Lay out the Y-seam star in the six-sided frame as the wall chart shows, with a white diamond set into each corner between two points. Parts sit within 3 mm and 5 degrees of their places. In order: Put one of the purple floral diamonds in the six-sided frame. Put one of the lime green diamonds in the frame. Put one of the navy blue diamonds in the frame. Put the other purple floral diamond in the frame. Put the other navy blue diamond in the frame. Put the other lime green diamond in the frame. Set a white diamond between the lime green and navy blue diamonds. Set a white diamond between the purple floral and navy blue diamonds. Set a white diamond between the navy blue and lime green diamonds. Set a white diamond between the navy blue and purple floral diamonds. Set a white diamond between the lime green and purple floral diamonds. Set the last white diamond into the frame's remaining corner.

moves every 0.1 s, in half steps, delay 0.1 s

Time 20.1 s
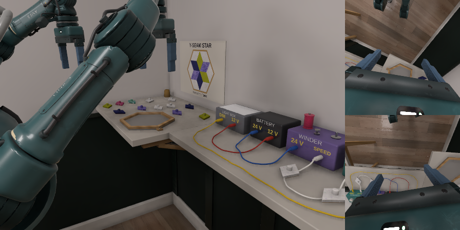C517 R489526433499600501430499571110e479507366 L417531464502600499428502570110e351508473

hold
B502501499
B507505496
B514510493
B522516489
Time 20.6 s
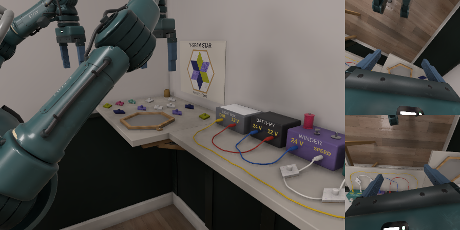C517 R490526434499600501430499572110e479507367 L418531465502600499429502570110e352508474

B529520486
B536524482
B541528480
B545531478
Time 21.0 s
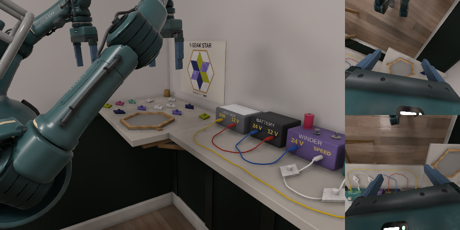C517 R496526445499600501433499575110e481507377 L426531479502600499432502573110e359508489

B548533476
B551534474
B554536473
B554536474
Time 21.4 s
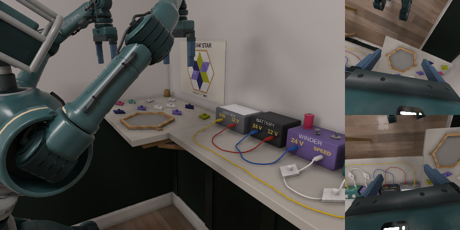C517 R506526461500600501439499579110e487507394 L439531501502600499438502578110e372508515

B553536474
B552535474
B549533475
B545531477
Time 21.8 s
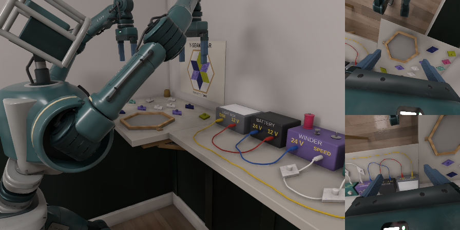C517 R519526478500600501445499584110e494507413 L455531523502600499444502583110e390508542

B541528480
B536525483
B529520485
B523516488
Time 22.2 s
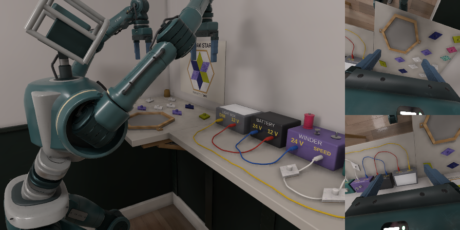C517 R529526490500600501450499587110e501507427 L468531539502600498449502586110e405508562

B516511492
B508506496
hold
hold
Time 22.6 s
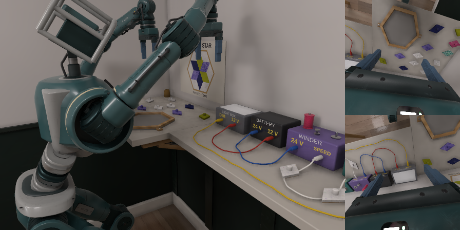C517 R533526494500600501452499588110e504507433 L473532544502600498451502587110e412508571

hold
hold
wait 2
L503508503500500500460
L510518509500500500460e496500501
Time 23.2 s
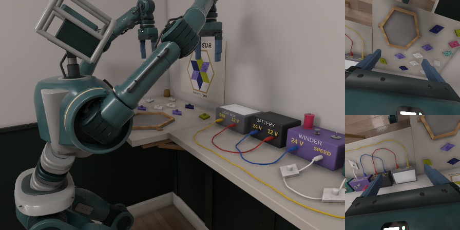C517 R533526494500600501452499588110e504507432 L473531543502600499451502587110e411508570

L521536516500498500460e493496498
L531552518500498500460e495494498
L539566524500498500460e506508504
L543574528500498500460e516520513
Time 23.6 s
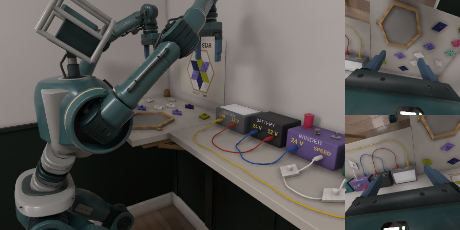C517 R533526494500600501452499588110e504507432 L476538546502600499450502586081e411508570

L544578530500496500462e522530517
L544578530e525530514
L546580530499496498500e527530513
L547580529e530530510
